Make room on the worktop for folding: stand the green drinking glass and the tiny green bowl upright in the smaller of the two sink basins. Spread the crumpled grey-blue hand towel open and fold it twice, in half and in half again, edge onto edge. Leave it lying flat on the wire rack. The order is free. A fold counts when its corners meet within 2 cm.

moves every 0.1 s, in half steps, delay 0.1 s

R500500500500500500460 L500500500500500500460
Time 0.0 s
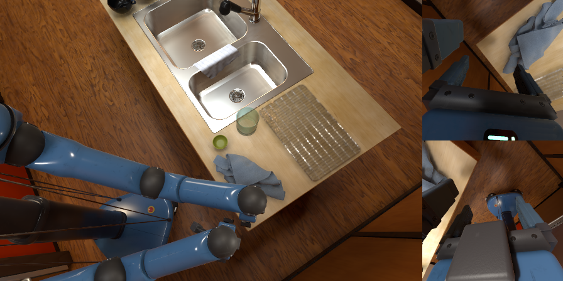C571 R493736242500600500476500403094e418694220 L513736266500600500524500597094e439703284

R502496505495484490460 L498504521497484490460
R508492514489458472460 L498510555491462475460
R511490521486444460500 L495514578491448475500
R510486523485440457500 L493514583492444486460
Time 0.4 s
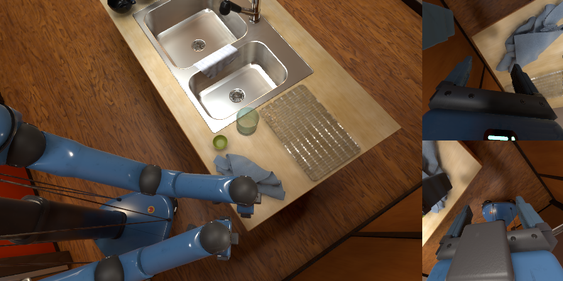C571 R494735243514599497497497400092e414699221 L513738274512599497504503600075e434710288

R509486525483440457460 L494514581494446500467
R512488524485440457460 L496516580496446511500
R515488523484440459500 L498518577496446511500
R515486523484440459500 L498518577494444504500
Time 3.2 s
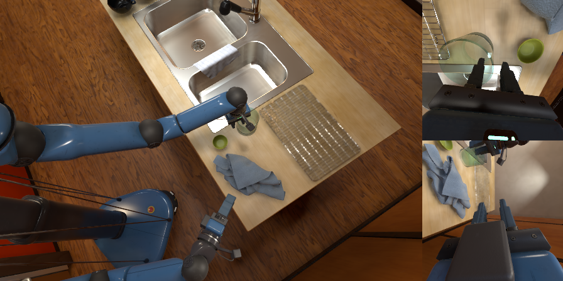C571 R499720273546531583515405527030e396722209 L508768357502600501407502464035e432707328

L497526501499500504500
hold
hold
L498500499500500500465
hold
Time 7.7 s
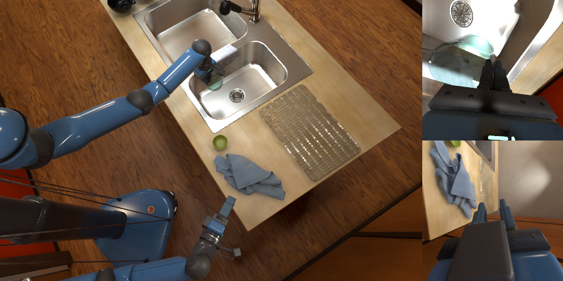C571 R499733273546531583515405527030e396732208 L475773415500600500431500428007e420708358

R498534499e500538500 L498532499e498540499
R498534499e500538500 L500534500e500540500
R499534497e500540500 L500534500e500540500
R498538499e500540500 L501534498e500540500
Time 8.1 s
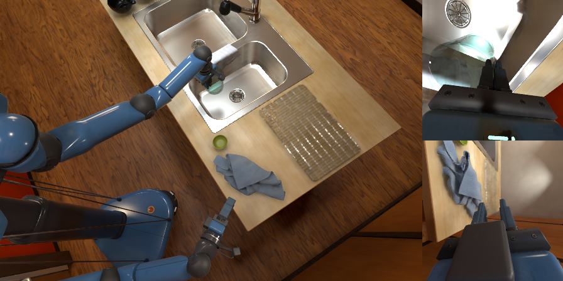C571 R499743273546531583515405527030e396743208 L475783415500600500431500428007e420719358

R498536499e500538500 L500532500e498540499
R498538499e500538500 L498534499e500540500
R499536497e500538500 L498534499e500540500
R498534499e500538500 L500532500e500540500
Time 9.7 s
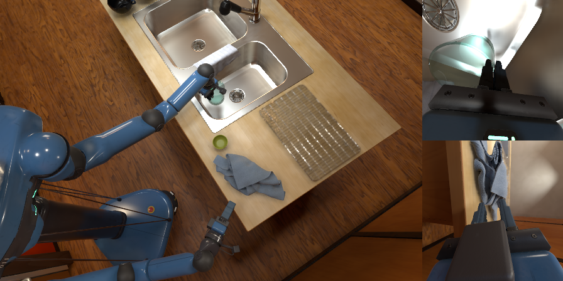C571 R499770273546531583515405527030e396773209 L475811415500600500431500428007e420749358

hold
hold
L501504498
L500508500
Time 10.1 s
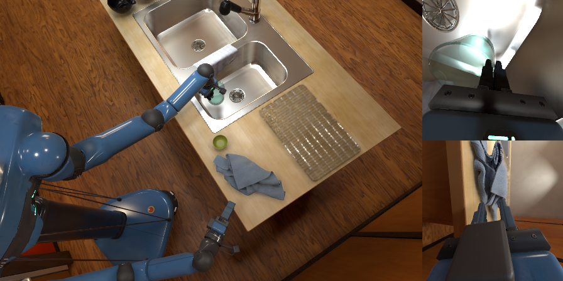C571 R499770273546531583515405527030e396772209 L475811415500600500431500428007e420749358

L498510499
L500508500
L500510500
L500506500
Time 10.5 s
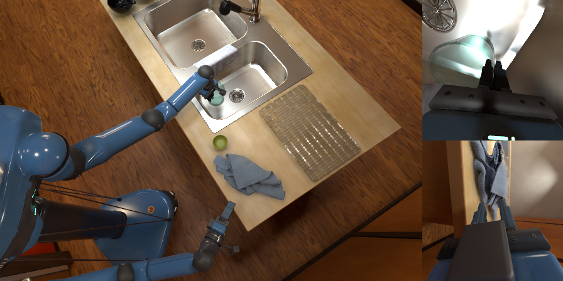C571 R499770273546531583515405527030e396772209 L475814415500600500431500428007e420749358

L498504499
hold
hold
hold
L498504499497500501520
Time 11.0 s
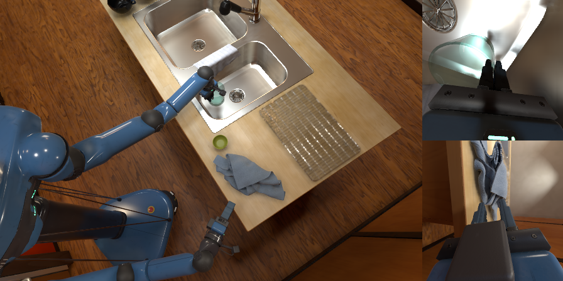C571 R499770273546531583515405527030e396772209 L475814415501600501431501428008e419750357

hold
R500500500
hold
hold
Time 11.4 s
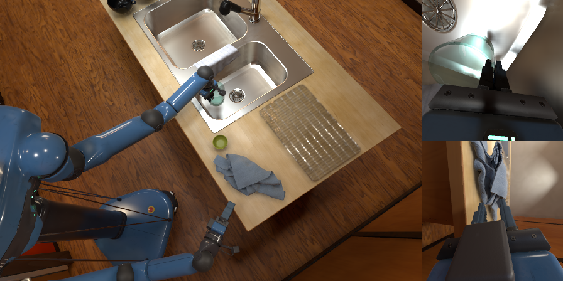C571 R499770273546531583515405527030e396772209 L475815415501600500431501428020e419749358

hold
hold
hold
hold
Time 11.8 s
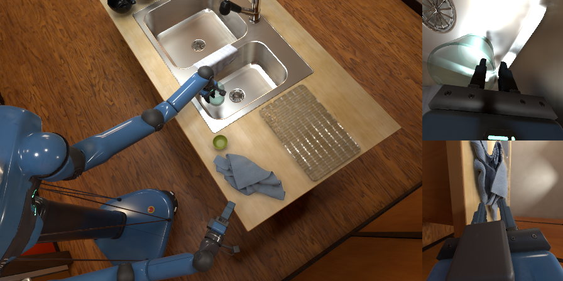C571 R499770273546531583515405527030e396772209 L475815415500600500431500428027e420749358

hold
L500470500
L500440500500500500522
L500426500500498500500
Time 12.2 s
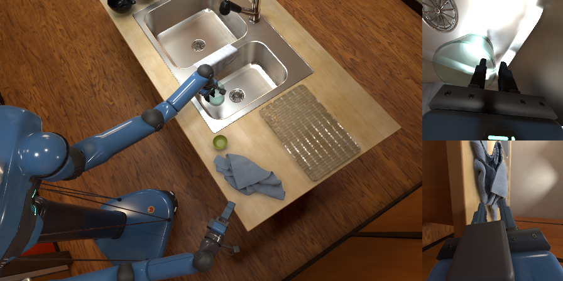C571 R499770273546531583515405527030e396772209 L475808415500600500431500428027e419749358

L500420500500494500500
L500410500506486496500
L501404496511480489540
L503410482514476480537
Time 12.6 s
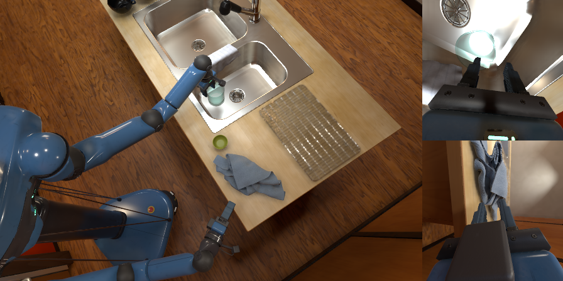C571 R499770273546531583515405527030e396772209 L475789415505600505438507422063e419751357

L504418469515474472500
L507440445513474467500
L511462418508476464500
L512480399500480468500
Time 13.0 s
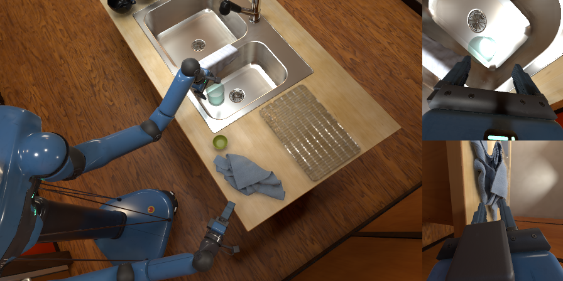C571 R499770273546531583515405527030e396772209 L476775405524596516456526414086e415760351

L513490396492482471500
L515494396489482472500
L514494398489480474500
L512492397488480476500
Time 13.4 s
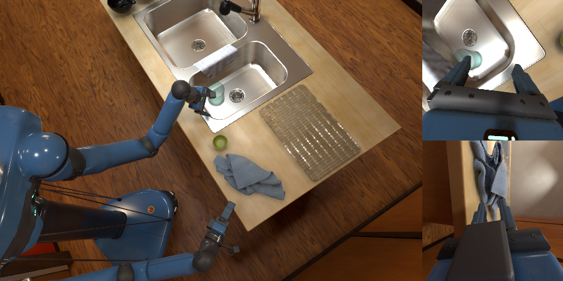C571 R499770273546531583515405527030e396772209 L479772380544588517478529407086e407775334

L513492396488482476500
L513492396485482479500
L512492397482480486500
L512490399481480493500
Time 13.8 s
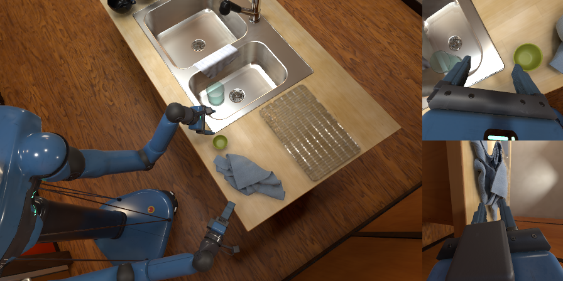C571 R499770273546531583515405527030e396772209 L482770356555582515497520402086e403782322

L513490402483480493500
L510494431489486496500
L503498471
hold
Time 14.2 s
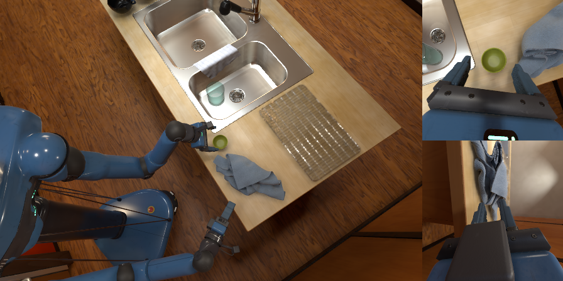C571 R499770273546531583515405527030e396772209 L484769341556582514508512401086e404783316

hold
hold
hold
L508518501498500506500
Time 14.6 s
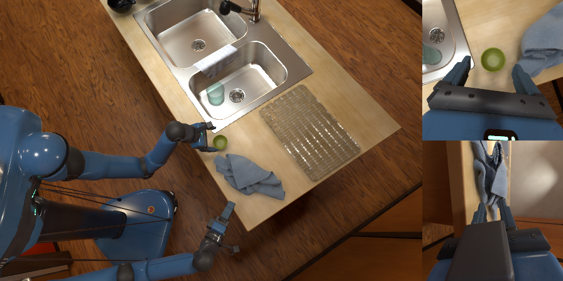C571 R499770273546531583515405527030e396772209 L484769342556582514507512401086e404783316

L516538504496500509500
L519544507496500511500
L519542507496500511500
L517540505496500511500
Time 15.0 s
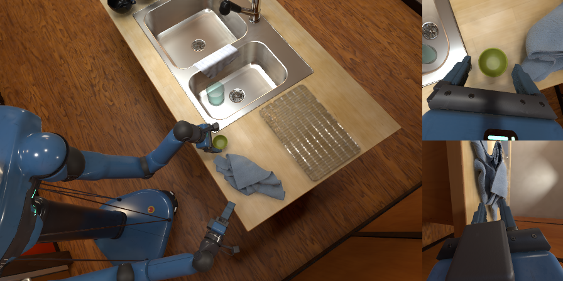C571 R499770273546531583515405527030e396772209 L488778343549587511507509401086e405782316

L516538504498500510500
L510522502
L502506501499500502500
hold
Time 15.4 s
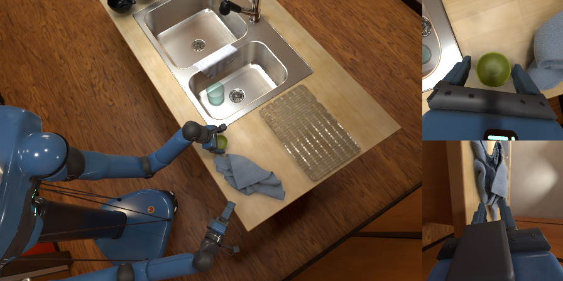C571 R499770273546531583515405527030e396772209 L490784343544589510506508401086e406782316

L498498499500500500460
L498500499500500500460
L500500500500500500460
hold
hold
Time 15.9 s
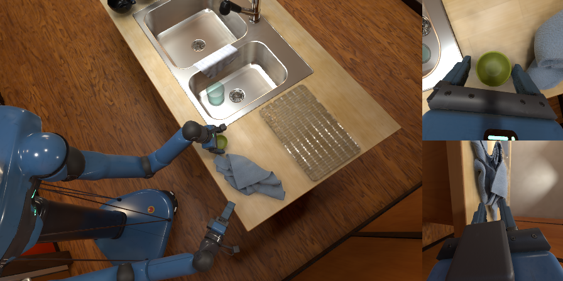C571 R499770273546531583515405527030e396772209 L490784343544589510506508401083e406782316

L498498499500500500460
L498498499500500500490
L500500500500500500490
L500500500500500500490
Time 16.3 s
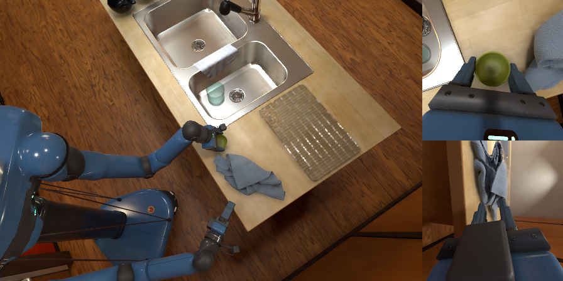C571 R499770273546531583515405527030e396772209 L490784343544589510506508401066e406782316

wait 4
L500472500
L502448507500498500500
L509452536500494500500
L517468567500490500500
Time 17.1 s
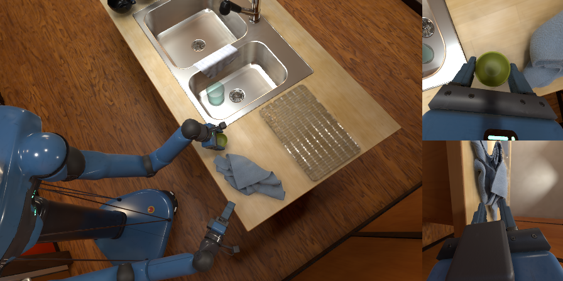C571 R499770273546531583515405527030e396772209 L490777345544589510507508401066e411778319

L521482588500488500500
L523494599501486498500
L525500605501484498500
L525500605500484500500
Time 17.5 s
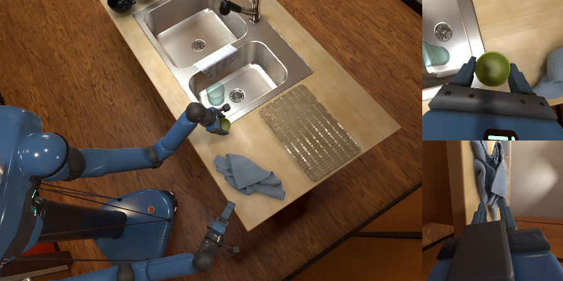C571 R499770273546531583515405527030e396772209 L496774365543589514517507402066e417771330

L524498604500484500500
L524498604503484499500
L524504604503484499500
L523514599501486498500
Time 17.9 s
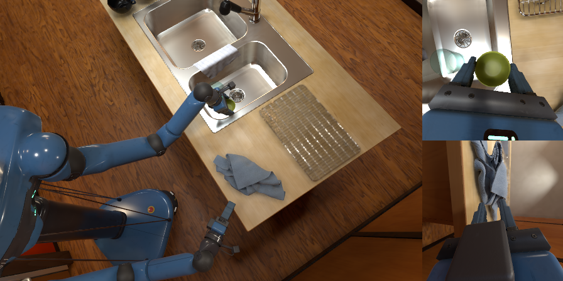C571 R499770273546531583515405527030e396772209 L501774386541589518527507404066e421764338

L519538578501488498500
L513562555503492499500
L508578529503496499500
L503584508
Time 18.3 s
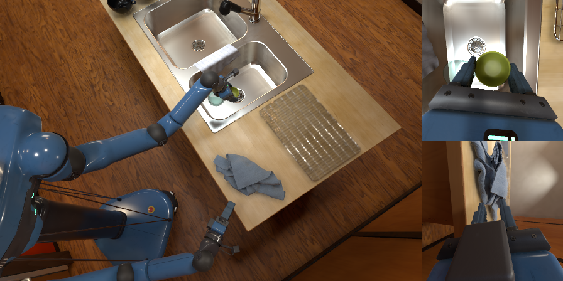C571 R499770273546531583515405527030e396772209 L505784404539589522536508407066e422758345

L501588498
L499590497
L499590497
L499588497
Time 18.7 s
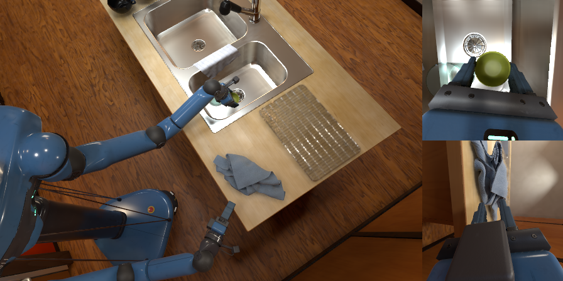C571 R499770273546531583515405527030e396772209 L506804405539589523536508407066e419762343

L499586497
L499580497
L499556497
L498532499
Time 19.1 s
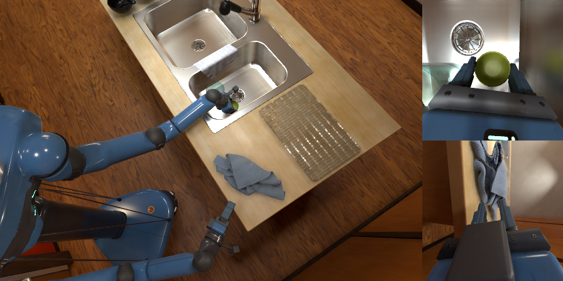C571 R499770273546531583515405527030e396772209 L505821405539589523536508407066e419763343

L498522499
L500518500
L500510500
hold
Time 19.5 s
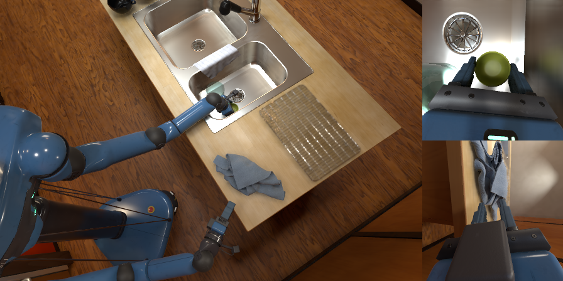C571 R499770273546531583515405527030e396772209 L505827405539589523536508407066e420762343

hold
L501500498500498500514
hold
hold
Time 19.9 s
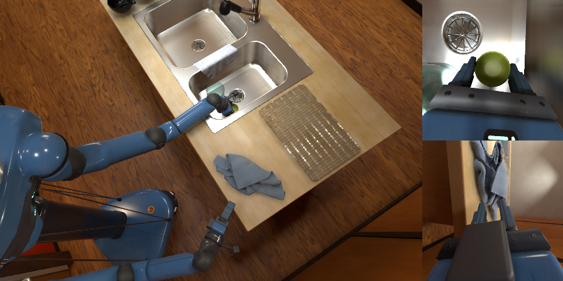C571 R499770273546531583515405527030e396772209 L506827404539589523537508407066e420762343

hold
hold
hold
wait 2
L499468502
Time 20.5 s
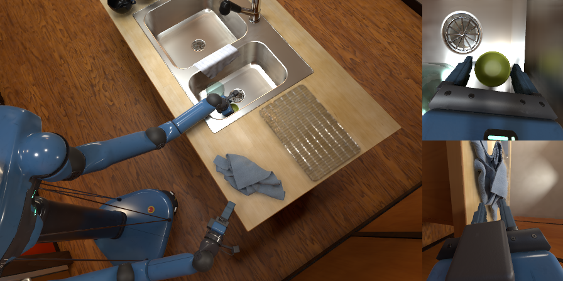C571 R499770273546531583515405527030e396772209 L506827404539589523537508407080e420762343

L499438502
L498424499
L498420499
L500410500
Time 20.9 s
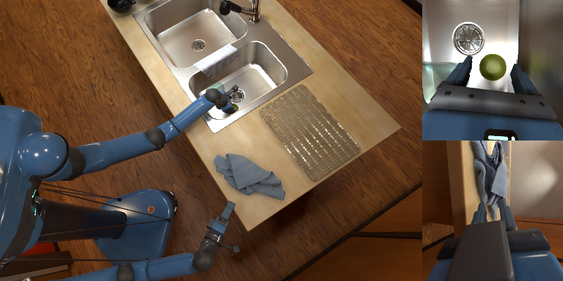C571 R499770273546531583515405527030e396772209 L505812404539589523537508407080e419763342

L502400501
L502398501
L502398501500502500500
L506398496502506501500
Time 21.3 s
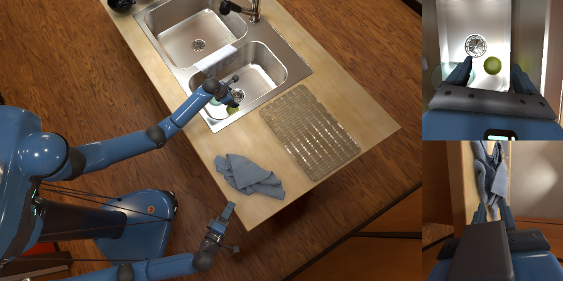C571 R499770273546531583515405527030e396772209 L506789404540589523536508407080e421760344

R499500502 L514402486506512500460
R506504513505500498500 L535424466515526500460
R513510527510498495500 L554450450522540498460
R517512533511496494500 L564476441527548498500
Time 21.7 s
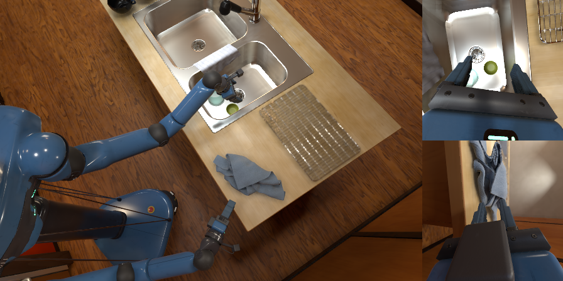C571 R500772276546527585513404524030e397772210 L513772397545586525518518403073e426756342

R517510534511498494500 L568490437529552497460
R515510534510498495500 L569496435532554495460
R515508534510498495500 L569496435530554495460
R514506531 L567496434529554497460
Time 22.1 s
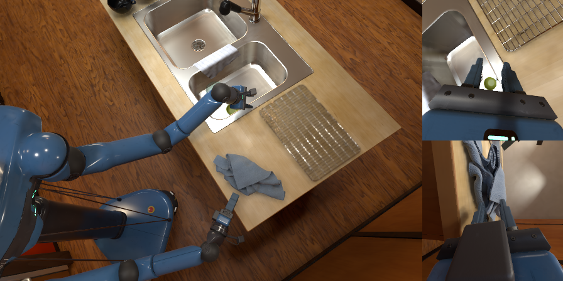C571 R504774284545518588508402516030e401768213 L528771383557579523479541411040e430757335

R512504530501500498500 L568496432530554495500
R512498529 L568496432530552495500
R514494525500500500500 L568496432530552495500
R511492521 L566496431529554497500
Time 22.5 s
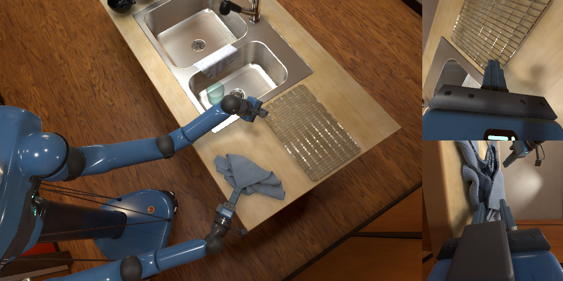C571 R507774290545517588507401515030e403765215 L542770369567573516452558434000e433756331

R509486521 L564496431531554497500
R508484518 L564496431532554495500
R508486518 L566496431530554495500
R507488516 L564496431529552497500
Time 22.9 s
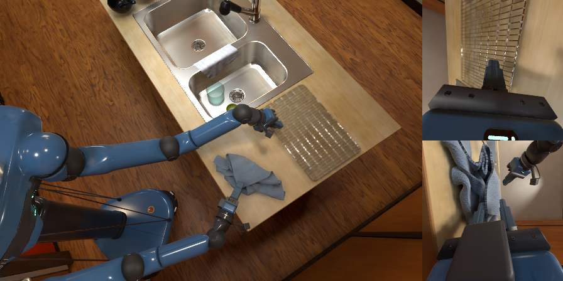C571 R509771295544517588508401515030e407760219 L558770352573568502434572480000e441747326

R508490514 L557498437527548496500
R503494508 L535498460516530498500
L509498488504510500500
hold
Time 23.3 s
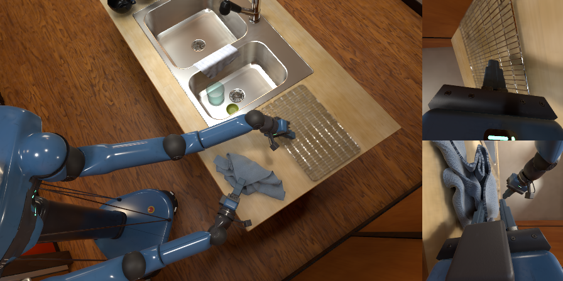C571 R510770297544517588508402515030e408758220 L566770342574567494433574506000e446738324

hold
hold
hold
hold
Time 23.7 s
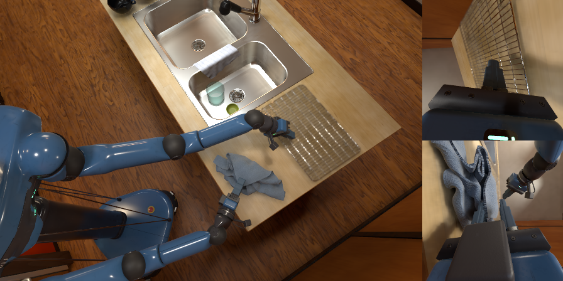C571 R510770297544517588508402515030e408758220 L566770343574567494433574505000e446738325

R500500500500500500470
L500498500
hold
hold
hold
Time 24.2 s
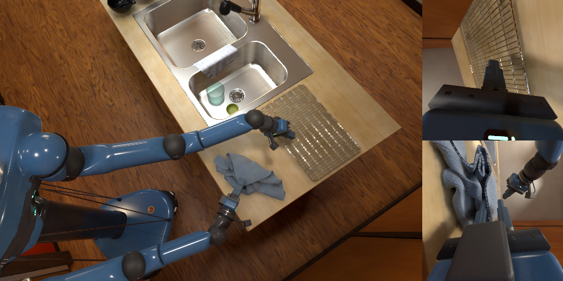C571 R510770297544517588508402516008e408758220 L566770343574567494433574505000e446738325

hold
R498486495503500499500
R495462490505500498500
R492444486505500498500
